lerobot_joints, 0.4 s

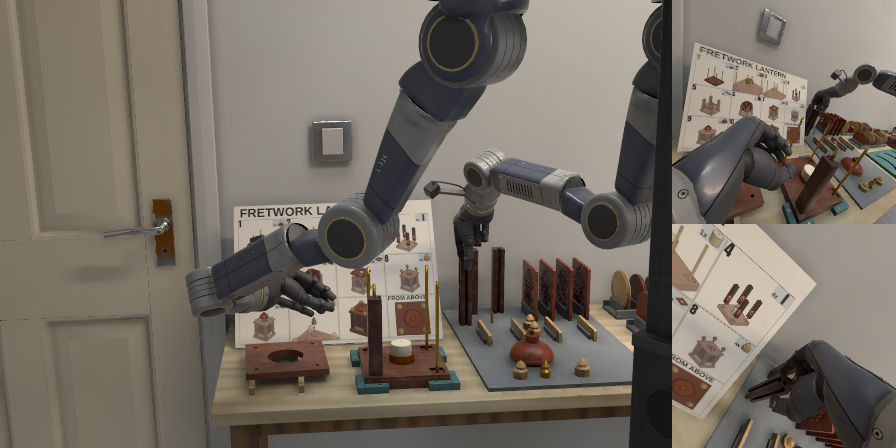R joints -9 22 7 74 -23 -64 34, 579 -223 139, 0 0 -100, 88 -48 0, 21, tips 15 22 125, 15 72 126, 6 44 74, -10 41 66, -21 40 59. L joints 21 39 11 23 62 -94 -60, 502 167 146, -36 -79 -49, -83 51 -22, 11, tips 15 -34 124, 21 -60 126, 4 -60 125, -12 -60 122, -28 -62 109. Torso joints 771. Base. Camera -661 887 581, 82 -53 -21, -54 -84 -3
{"right_j1.pos": -9.4, "right_j2.pos": 22.2, "right_j3.pos": 7.4, "right_j4.pos": 73.6, "right_j5.pos": -22.9, "right_j6.pos": -64.3, "right_j7.pos": 34.4, "right_grip.pos": 22, "right_thumb_x.pos": 15.0, "right_thumb_y.pos": 22.0, "right_thumb_z.pos": 124.5, "right_index_x.pos": 15.4, "right_index_y.pos": 72.3, "right_index_z.pos": 125.7, "right_middle_x.pos": 5.9, "right_middle_y.pos": 43.8, "right_middle_z.pos": 74.4, "right_ring_x.pos": -9.9, "right_ring_y.pos": 40.8, "right_ring_z.pos": 66.1, "right_little_x.pos": -21.2, "right_little_y.pos": 39.6, "right_little_z.pos": 59.4, "left_j1.pos": 21.5, "left_j2.pos": 38.8, "left_j3.pos": 11.2, "left_j4.pos": 22.9, "left_j5.pos": 62.4, "left_j6.pos": -94.3, "left_j7.pos": -60.3, "left_grip.pos": 11, "left_thumb_x.pos": 15.1, "left_thumb_y.pos": -33.7, "left_thumb_z.pos": 124.3, "left_index_x.pos": 21.0, "left_index_y.pos": -59.7, "left_index_z.pos": 125.8, "left_middle_x.pos": 4.1, "left_middle_y.pos": -59.6, "left_middle_z.pos": 125.1, "left_ring_x.pos": -12.5, "left_ring_y.pos": -60.2, "left_ring_z.pos": 121.8, "left_little_x.pos": -27.8, "left_little_y.pos": -62.4, "left_little_z.pos": 109.4, "t1.pos": 771.2, "forward.pos": 0.0, "left.pos": 0.0, "turn_left.pos": 0.0}

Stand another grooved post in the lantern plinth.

{"right_j1.pos": -9.4, "right_j2.pos": 22.2, "right_j3.pos": 7.4, "right_j4.pos": 73.6, "right_j5.pos": -22.9, "right_j6.pos": -64.3, "right_j7.pos": 34.4, "right_grip.pos": 9, "right_thumb_x.pos": 15.1, "right_thumb_y.pos": 30.5, "right_thumb_z.pos": 124.5, "right_index_x.pos": 15.5, "right_index_y.pos": 62.6, "right_index_z.pos": 125.8, "right_middle_x.pos": 6.1, "right_middle_y.pos": 43.8, "right_middle_z.pos": 75.0, "right_ring_x.pos": -9.9, "right_ring_y.pos": 40.8, "right_ring_z.pos": 65.6, "right_little_x.pos": -21.9, "right_little_y.pos": 39.7, "right_little_z.pos": 58.9, "left_j1.pos": 21.5, "left_j2.pos": 38.8, "left_j3.pos": 11.2, "left_j4.pos": 22.9, "left_j5.pos": 62.4, "left_j6.pos": -94.3, "left_j7.pos": -60.3, "left_grip.pos": 11, "left_thumb_x.pos": 15.2, "left_thumb_y.pos": -33.8, "left_thumb_z.pos": 124.3, "left_index_x.pos": 21.0, "left_index_y.pos": -59.6, "left_index_z.pos": 125.8, "left_middle_x.pos": 4.1, "left_middle_y.pos": -59.2, "left_middle_z.pos": 125.6, "left_ring_x.pos": -12.5, "left_ring_y.pos": -60.2, "left_ring_z.pos": 121.8, "left_little_x.pos": -27.8, "left_little_y.pos": -62.4, "left_little_z.pos": 109.4, "t1.pos": 771.3, "forward.pos": -0.1, "left.pos": 0.0, "turn_left.pos": 0.0}
